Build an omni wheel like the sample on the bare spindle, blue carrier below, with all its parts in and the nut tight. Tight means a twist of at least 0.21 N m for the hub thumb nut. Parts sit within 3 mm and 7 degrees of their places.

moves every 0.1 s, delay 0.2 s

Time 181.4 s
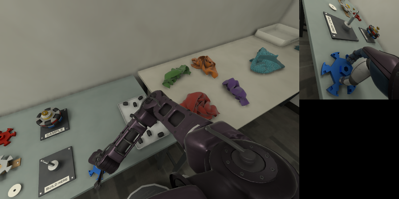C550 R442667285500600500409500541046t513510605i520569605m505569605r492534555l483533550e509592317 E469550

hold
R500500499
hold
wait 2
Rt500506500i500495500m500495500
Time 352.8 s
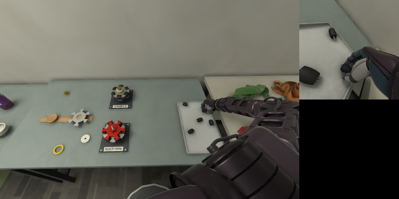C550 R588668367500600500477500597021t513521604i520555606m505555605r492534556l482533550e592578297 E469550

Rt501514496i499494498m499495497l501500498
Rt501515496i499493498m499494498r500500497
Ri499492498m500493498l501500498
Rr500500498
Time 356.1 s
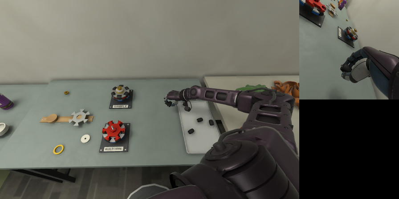C550 R527650365490598516411485542019t513523604i520554605m505554605r492536547l482535543e587577304 E469550

R451492483502481503500
R451494481502481503500
R451495480502481504500e477515510
R452496479502481504500
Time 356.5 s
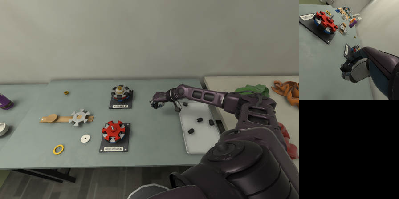C550 R507647358482597516403480514019t513523604i520554605m505554605r492536547l482535543e580583307 E469550

R454495477502481504500
R455495474502481504500
R456497472501481504500
R458500471501480504500
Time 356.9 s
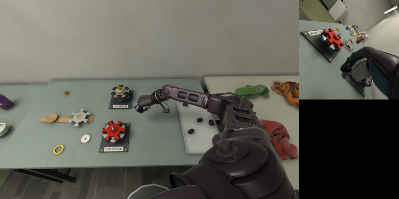C550 R486645349473595512404475486019t513523604i520554605m505554605r492536547l482535543e570590311 E469550

R463504473501480504500
R469507476501481504500
R480511482500483503500
R489512488500486503500e479507502
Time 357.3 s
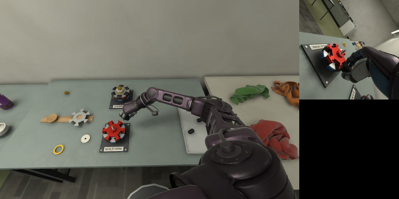C550 R469646337465593505414470459019t513523604i520554605m505554605r492536547l482535543e558597313 E469550

R495508495500492502500
R499503498
hold
hold
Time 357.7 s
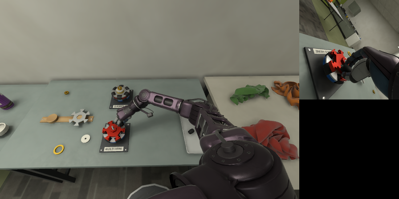C550 R463650332461592497425466443019t513523604i520554605m505554605r492536547l482535543e549600313 E469550

hold
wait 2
R500500498
hold
hold
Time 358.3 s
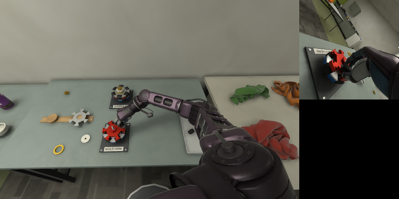C550 R463650332461592497425466443019t513523604i520554605m505554605r492536547l482535543e549601313 E469550

hold
R500503499500500499500
R501506499
R500506498
R500504498499501499500
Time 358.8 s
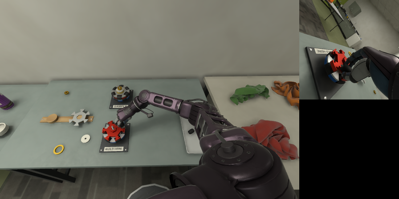C550 R464652332461592497425467443019t513523604i520554605m505554605r492536547l482535543e549601313 E469550

R500503498498501499500
R501502497497500498500
R500502498495500497500
R499502500493500495500
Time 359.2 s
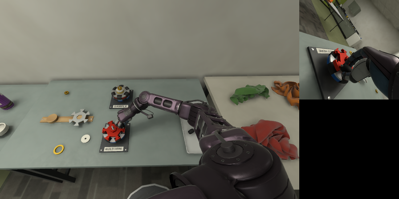C550 R464653331462593496424466444019t513523604i520554605m505554605r492536547l482535543e548602313 E469550

R498504502490500494500
R498504502490500493500
R498503502493500495500
R498503501
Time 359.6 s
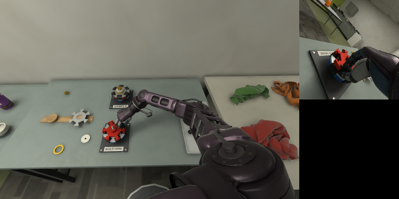C550 R464655331470594483421466449019t513523604i520554605m505554605r492536547l482535543e542601314 E469550

R498503500500500500500
R499502500
hold
hold
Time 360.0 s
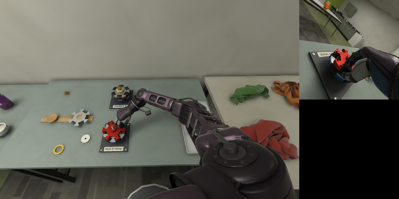C550 R463655332472594480421465450019t513523604i520553605m505554605r492536547l482535543e540601315 E469550

Rt500507498i499496499m500497499
Rt500501500i499500500m500499500
Rt500498500i500502500m500502500
Rt500496500i500505500m500505500
Rt500493500i500510500m500509501r500500501l500500501
Ri500511500m500510501r500499504l501498502
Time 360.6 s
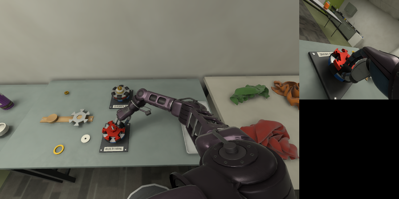C550 R463655332472594480421465450021t513521604i519554605m505554604r492536547l482535543e540601315 E469550

Rt500497500i500507500m500509501r500499503l500498504
Rt500499500i500502500m500506500r500499505l500499503
R501495500i500499500m500501500r500499504l500500502
R503487501r500499504l500500501
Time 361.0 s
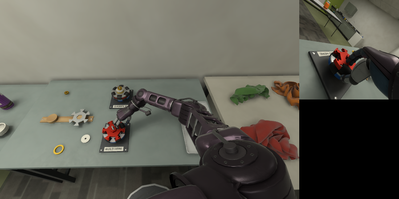C550 R463655332472594480421466450037t513515604i520565605m505564605r492535550l482533545e540601315 E469550

R513483506501501499500m500498500l500500501
R528483514501502498500m500498500l500500501
R542486520502503497500l500500501
R548491522503505496500l501500503e533484502
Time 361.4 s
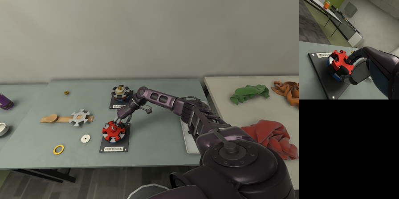C550 R466651333472594481420467450038t513515604i519564605m505565605r492534555l482533547e544599316 E469550

R550495520503506495500e534483500
R552497519503506494500
R553498516503507493500
R554498514504508492500
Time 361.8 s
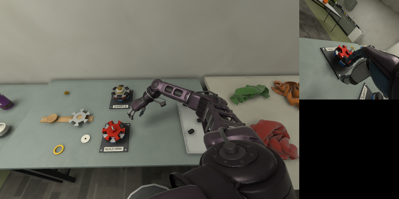C550 R485647343476596486415473454037t513515604i519564605m505564605r492533555l482533550e557593316 E469550

R553499512504509492500
R555500510504509491500
R555501507503509491500
R555502505503509491500
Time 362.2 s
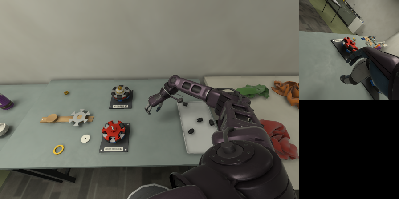C550 R508647350486599494408484464037t513515604i519564605m505564605r492533555l482533550e571586313 E469550

R554503503503509490500e525478488
R554503502503510490500e522478490
R555504500502510490500e520479489
R555505497501509491500
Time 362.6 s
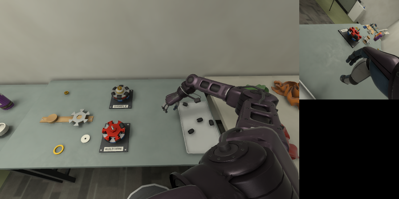C550 R532648353499600500403499476037t513515604i519564605m505564605r492533555l482533550e583578308 E469550

R555506495501508491500
R554506493501507491500
R554507491501507492500
R553508489501507493500
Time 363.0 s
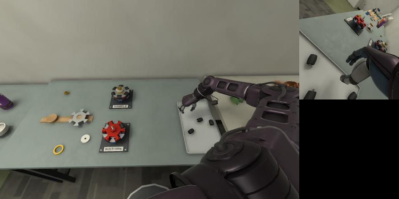C550 R556650352512599501401512489037t513515604i519564605m505564605r492533555l482533550e590570303 E469550

R551511487500506494500
R549514485500504495500
R538517487500503496500
R523517492
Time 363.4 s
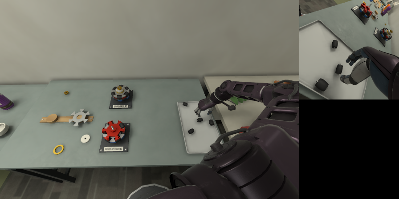C550 R580654348522598500402522499037t513515604i519564605m505564605r492533555l482533550e594564300 E469550

R510514495
R502506498500500499500
R499501499
hold
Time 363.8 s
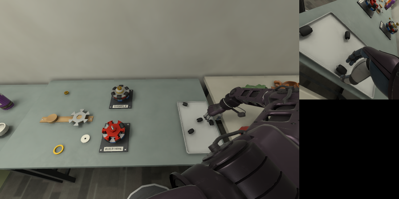C550 R592661345525597500403525502037t513515604i519564605m505564605r492533555l482533550e594568299 E469550

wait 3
R498499500
hold
R498499500
hold
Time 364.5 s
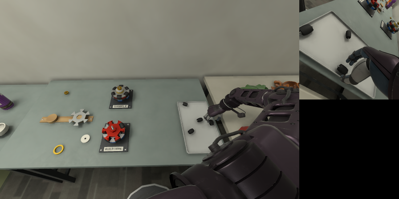C550 R592661345526597500403526502037t513515604i519564605m505564605r492533555l482533550e594568299 E469550

hold
R499508499
R499515499500501500500
R499514499
R499510500
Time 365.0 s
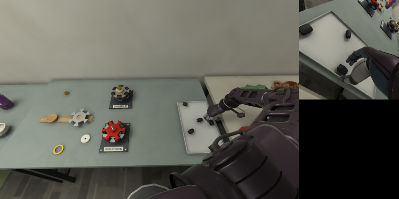C550 R592662345526597500403526502037t513515604i519564605m505564605r492533555l482533550e594570299 E469550

R499507499
R499504499
hold
hold
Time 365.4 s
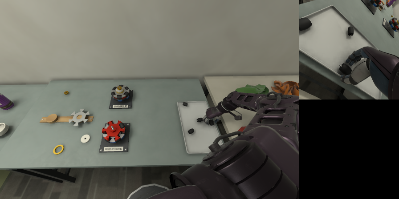C550 R591667345525597499403525503037t513515604i519564605m505564605r492533555l482533550e592575299 E469550

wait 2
Ri501499500
hold
Rt500505500i500495500m500495500
Ri500495500
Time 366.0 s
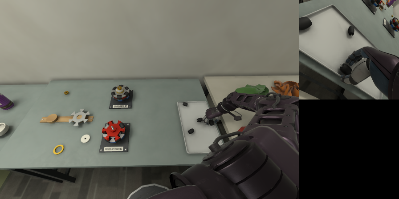C550 R592668345525597499403525503037t513515604i520563605m505564605r492533555l482533550e592575299 E469550

Ri500495500
Rt500504500i500495500m500495500
Rt500504500i500495500m500495500
Rt500504500i500495500
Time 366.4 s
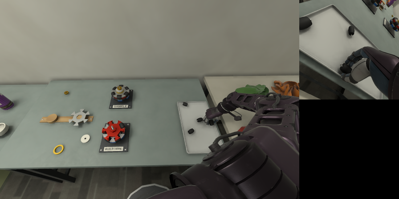C550 R592668345525597499403525503027t513519604i520558605m505559605r492533555l482533550e592575299 E469550

Rt500504500i500494500m500495500
Rt500499500i500499500m500497500
Rt500506499i499497499m500498499l500500499
Rt501512497i499495498m500497498r500500498l500500498
